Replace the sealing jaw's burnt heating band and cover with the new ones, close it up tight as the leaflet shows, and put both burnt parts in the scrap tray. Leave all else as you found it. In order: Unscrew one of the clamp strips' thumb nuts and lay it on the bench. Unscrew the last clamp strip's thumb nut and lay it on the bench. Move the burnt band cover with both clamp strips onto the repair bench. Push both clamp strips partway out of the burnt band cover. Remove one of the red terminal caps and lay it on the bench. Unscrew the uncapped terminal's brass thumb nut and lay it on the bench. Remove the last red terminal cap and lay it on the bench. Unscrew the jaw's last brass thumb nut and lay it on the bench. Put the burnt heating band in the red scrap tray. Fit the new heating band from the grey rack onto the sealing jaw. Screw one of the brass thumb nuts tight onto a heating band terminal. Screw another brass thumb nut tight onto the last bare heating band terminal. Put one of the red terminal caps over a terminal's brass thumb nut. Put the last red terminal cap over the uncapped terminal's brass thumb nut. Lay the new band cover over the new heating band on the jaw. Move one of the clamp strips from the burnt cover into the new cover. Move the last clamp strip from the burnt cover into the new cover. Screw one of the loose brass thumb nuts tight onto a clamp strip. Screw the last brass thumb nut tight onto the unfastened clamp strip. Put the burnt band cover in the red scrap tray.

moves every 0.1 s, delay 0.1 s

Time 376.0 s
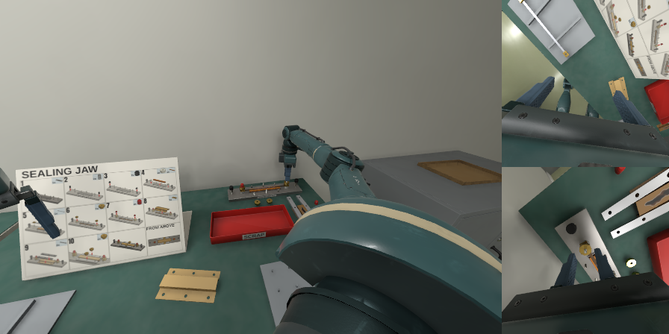C527 R541602420500600500490500400034e558552347 L405558289500600500563500578110e394515215 E449528

R500507500
R499513500500501500500
R500515500
R501513500
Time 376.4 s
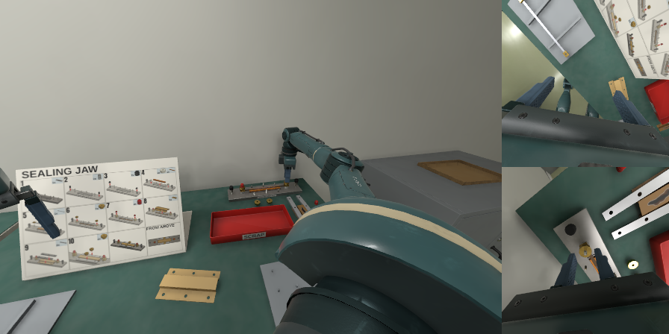C527 R541605420500600500490500401034e558552347 L405558289500600500563500578110e394515215 E449528

R500508500
R499504500
hold
R500500500
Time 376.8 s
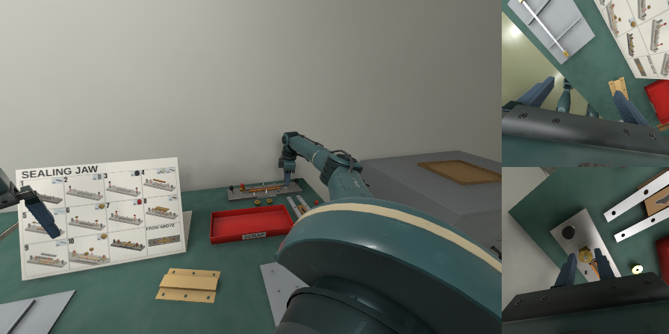C527 R541609420500600500490500401034e558554347 L405558289500600500563500578110e394515215 E449528

R500500500500500500485
hold
hold
hold
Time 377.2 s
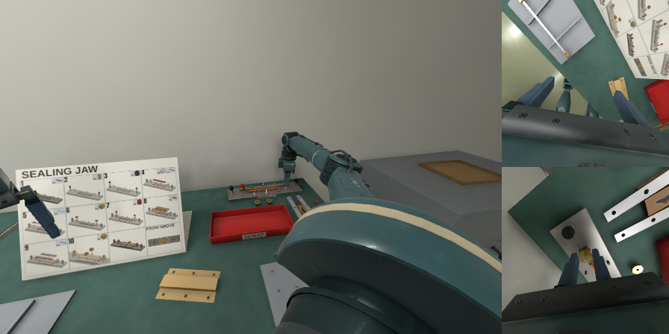C527 R541610420500600500489500401025e558554347 L405558289500600500563500578110e394515215 E449528

hold
R500500500501500500494
hold
R500500500500499500500
hold
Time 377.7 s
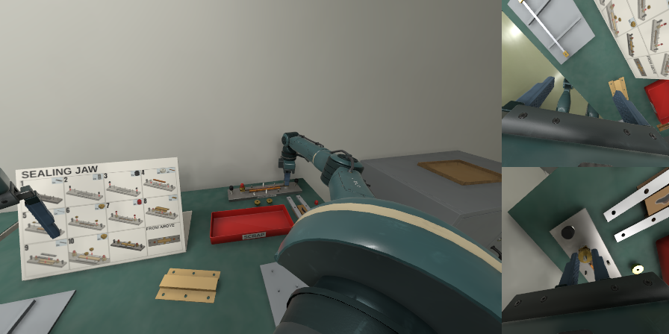C527 R541610420500600500489500401024e559554347 L405558289500600500563500578110e394515215 E449528

hold
R500500500500476500500
R500500500499451500500
R500500500499443500500e500496500
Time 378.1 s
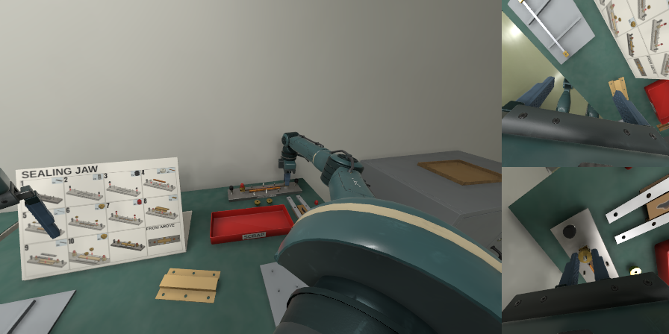C527 R541610420500600500505500400024e559554347 L405558289500600500563500578110e394515215 E449528

R500500500499443500500
R500499501499443501500
R500499501499443501500
R500499501500443500500
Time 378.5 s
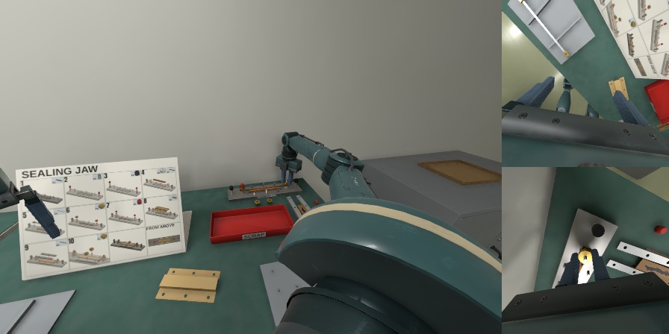C527 R541609420500600500580500440024e559553347 L405558289500600500563500578110e394515215 E449528

R500499501500443500500
R499499501500443501500
R499499501500443501500
R499499501500443501500
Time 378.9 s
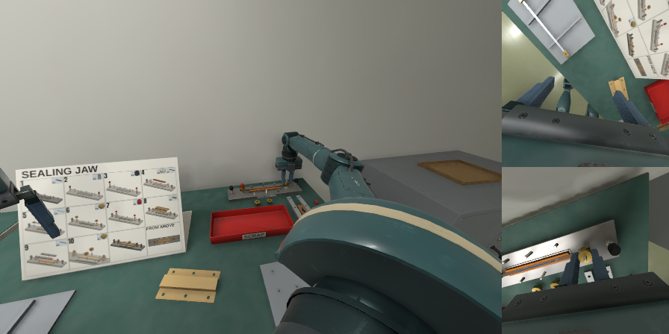C527 R541609420500600500597500523024e559553347 L405558289500600500563500578110e394515215 E449528

R499499501499443501500
R499499501499443501500
R499499501500443501500e501497500
R498500501500443501500
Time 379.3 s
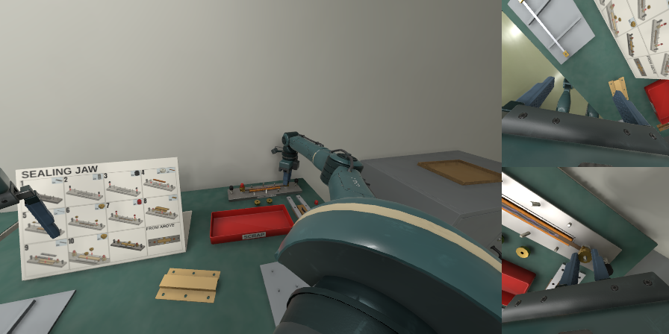C527 R541609420500600500554500584024e558553347 L405558289500600500563500578110e394515215 E449528

R498499500499443501500
R498499500499443501500
R499499500499451500510
R499500500500491500509
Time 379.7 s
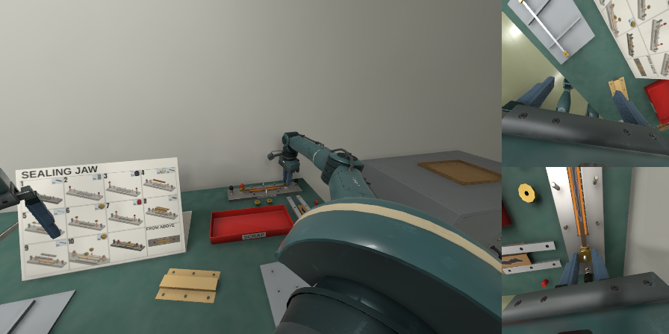C527 R541609420500600500460500592023e559553347 L405559289500600500563500578110e394515215 E449528

R499500500500534500500
R500500500500554500500
R500500499500557500500e501497500
R500500499501557500500
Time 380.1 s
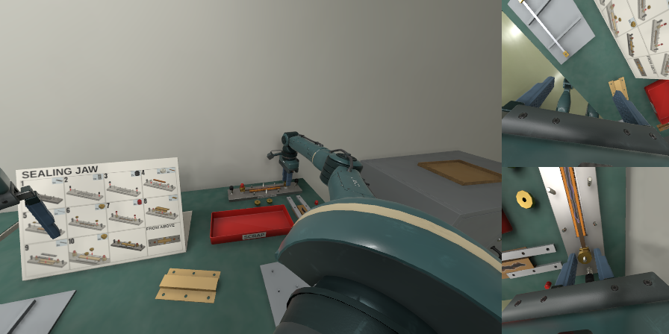C527 R541609420500600500488500599032e558553347 L405559289500600500563500578110e394515215 E449528

R501500500501557499500
R501500500500557500500
R499500500500557500500
R500500500500557499500
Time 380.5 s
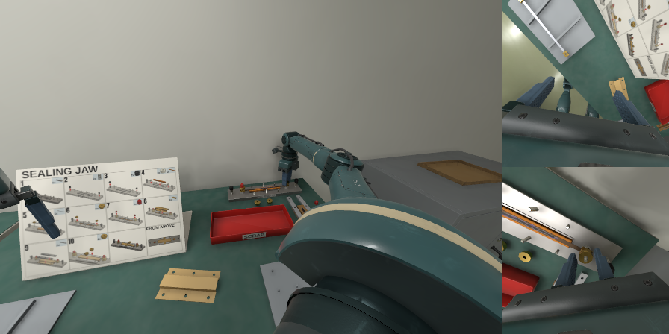C527 R541609420500600500569500573032e559553347 L405558289500600500563500578110e394515215 E449528

R500500500501557500500
R500500500501557500500
R500500500500557500500
R500500500500557500500e500497500
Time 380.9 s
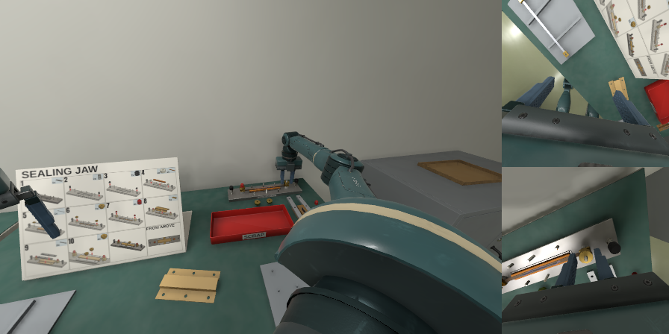C527 R541609420500600500600500494032e559553347 L405558289500600500563500578110e394515215 E449528

R500500500501557499500
R500500500501557499500
R500500500500557500500
R500500500500557500500
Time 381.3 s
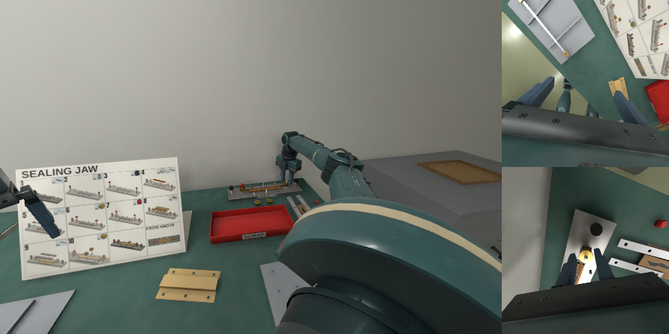C527 R541609420500600500559500419032e559553347 L405558289500600500563500578110e394515215 E449528

R500500500501549500486
R500500500501508500500
R500500500500465500500
R500500500499446500500
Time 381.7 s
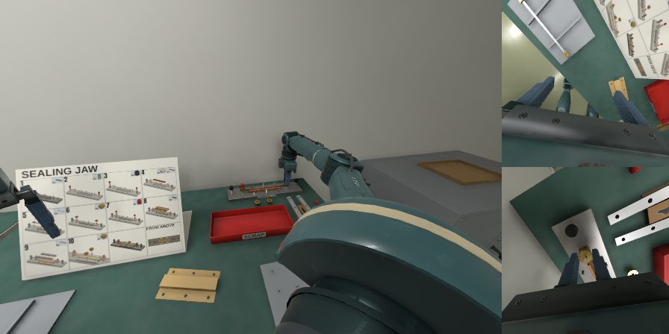C527 R541609420500600500507500400025e559553347 L405558289500600500563500578110e394515215 E449528

R500500500499443500500
R500500501499443501500
R500500501499442501500
R500500501500443500500e501497500
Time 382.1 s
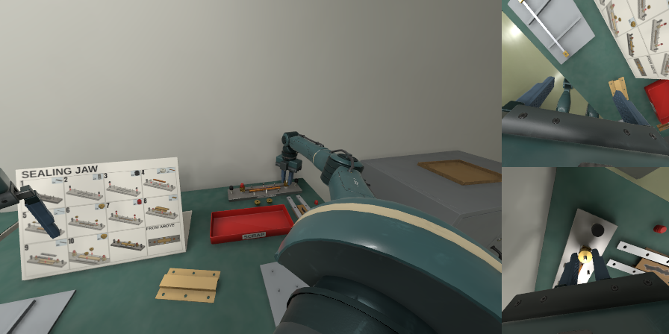C527 R541609420500600500579500439025e558553347 L405558289500600500563500578110e394515215 E449528

R500500501500443500500
R499500501500442500500
R499500501500442501500
R499500501500443501500
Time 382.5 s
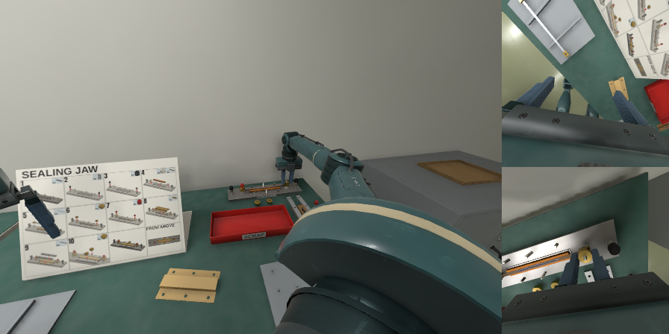C527 R541609420500600500597500523025e559553347 L405558289500600500563500578110e394515215 E449528

R499500501499443501500
R499500501499442501500
R498500501499443501500
R498500501500443501500e501496500
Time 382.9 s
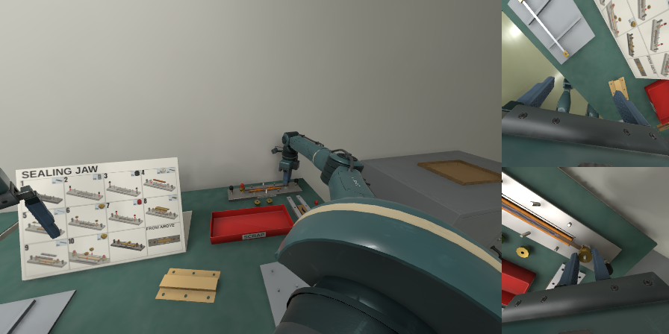C527 R541609420500600500545500589025e559553347 L405558289500600500563500578110e394515215 E449528

R498500500500442501500
R498500500499443501500
R498500500499447500500
R498500500500467500500
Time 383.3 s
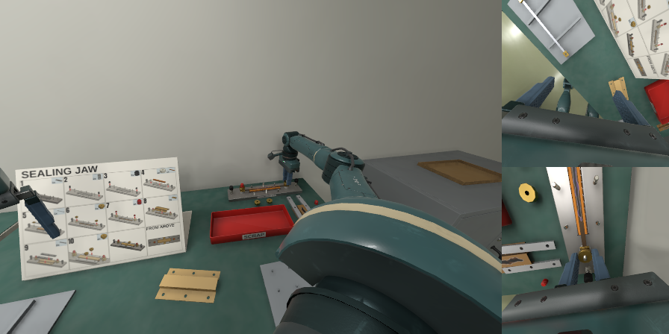C527 R541609420500600500470500595025e559552347 L405558289500600500563500578110e394515215 E449528

hold
R498500500499498500500
hold
hold
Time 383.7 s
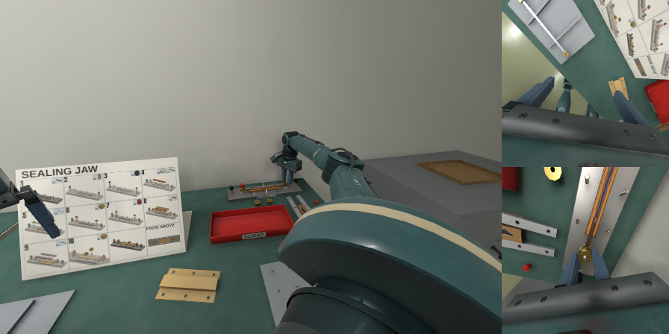C527 R541609420500600500435500576025e559552347 L405558289500600500563500578110e394515215 E449528

R499500500500525500510
R499500500501549500507
R500500499501557500500
R501500499500557500500
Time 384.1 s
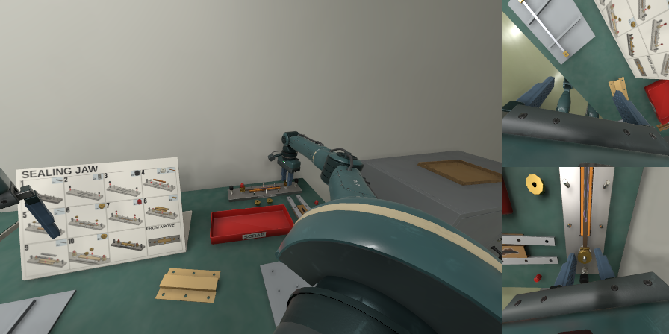C527 R541609420500600500466500594032e559552347 L405558289500600500563500578110e394515215 E449528

R500500500500557500500
R499500500500557500500
R500500500500557499500e499496500
R501500500500557499500
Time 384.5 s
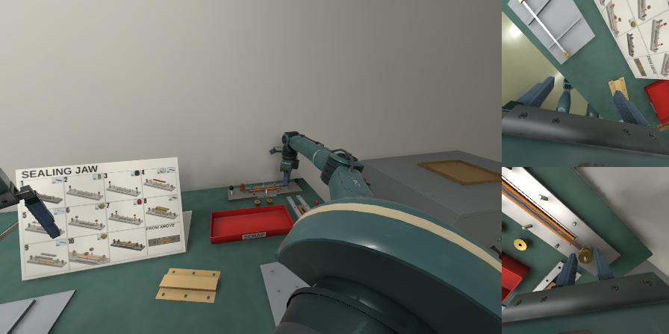C527 R541609420500600500551500586032e559553347 L405558289500600500563500578110e394515215 E449528

R501499500501557500500
R500500500501557500500
R500500500501557500500
R500500500500557500500
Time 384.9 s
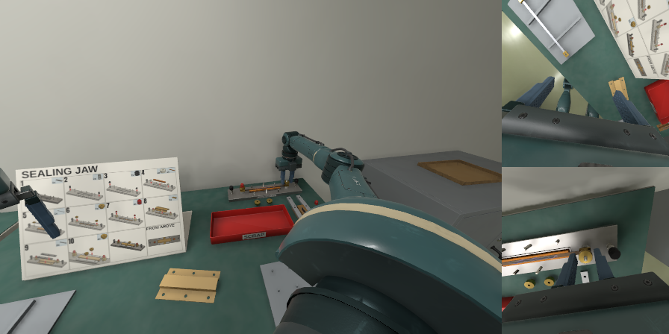C527 R541609420500600500599500516032e559552347 L405558289500600500563500578110e394515215 E449528

R500500500500557500500
R499500500501557500500
R500500500501557499500
R501500500500558500500
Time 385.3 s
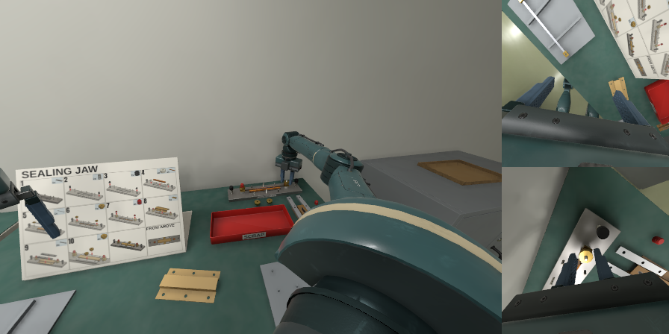C527 R541609420500600500575500434032e559553347 L405558289500600500563500578110e394515215 E449528

R500501500500557500500
R500500500501549500487
R499500500500508500500
R500500500500465500500e500496502
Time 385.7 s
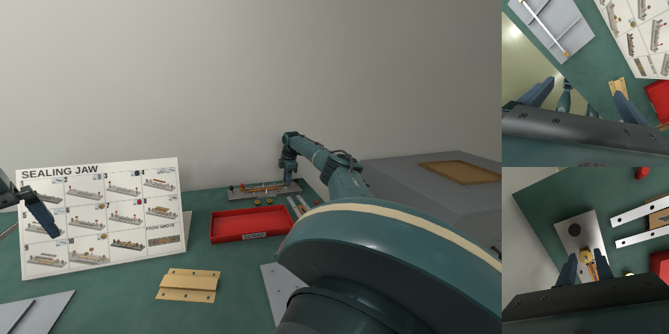C527 R541609420500600500502500400032e559554347 L405558289500600500563500578110e394515215 E449528

R500500500500446500500
R500500500499443500500
R500500500499443500493
R500500500499443501504
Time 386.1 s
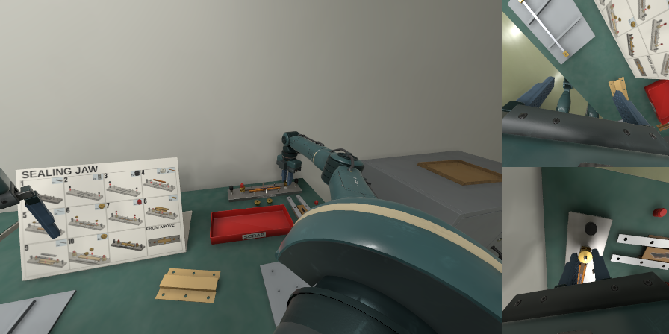C527 R541609420500600500564500424025e559553347 L405558289500600500563500578110e394515215 E449528

R500500500499443501500
R500500500500443500500
R500500500500443500500
R500500500499443500500
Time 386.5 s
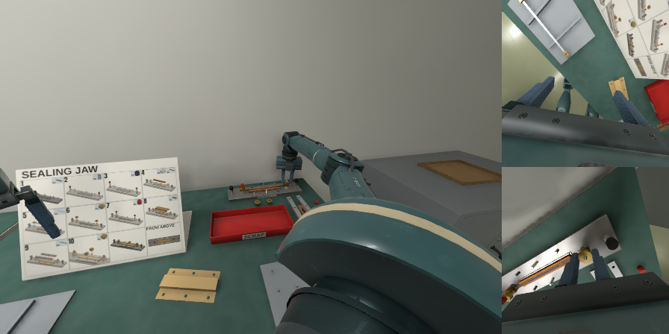C527 R541609420500600500600500501025e559553347 L405558289500600500563500578110e394515215 E449528

R499500500499443500500
R499500500499443501500
R499500500499443501500e500497500
R499500500499443501500
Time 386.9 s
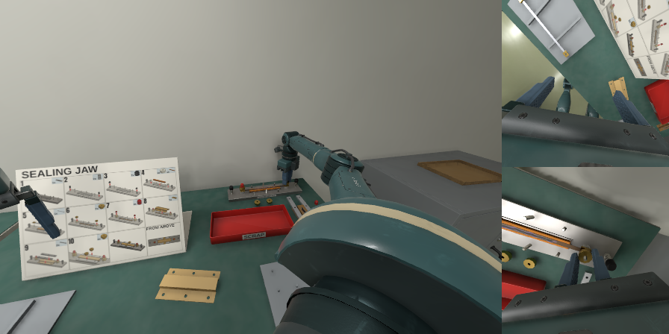C527 R541609420500600500563500577025e559553347 L405558289500600500563500578110e394515215 E449528

R500500500499443500500
R499500500499443500500
R499500500499443501500
R499500500499450501510
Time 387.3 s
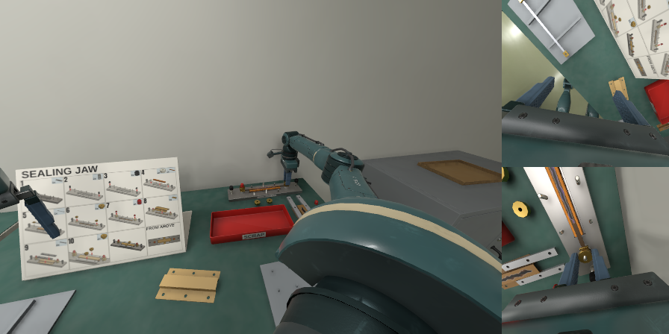C527 R541609420501600500481500598025e559552347 L405558289500600500563500578110e394515215 E449528

R499500500500491500507
R500500500500535500500
R501500500500554500500
R500500500500557499500e499496500
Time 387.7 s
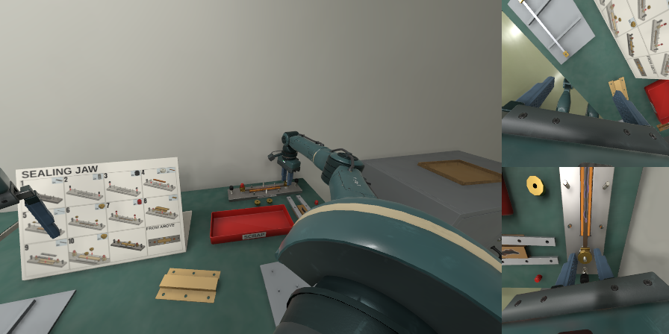C527 R541609420500600500467500594032e559553347 L405558289500600500563500578110e394515215 E449528

R500500500500557499500
R501499500501557500500
R501500500501557500500
R500500500500557500500
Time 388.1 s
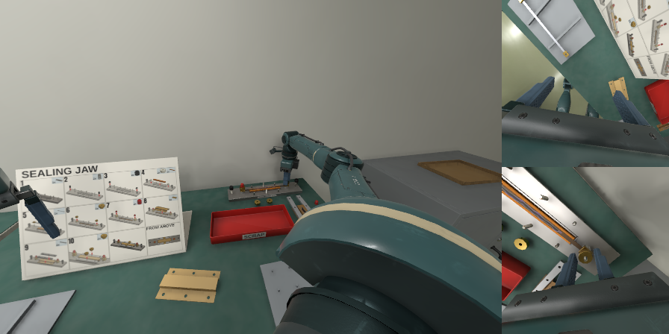C527 R541609420500600500551500586032e559552347 L405558289500600500563500578110e394515215 E449528

R499500500500557500500
R500500500501557499500
R500500500501557499500
R501500500500557500500
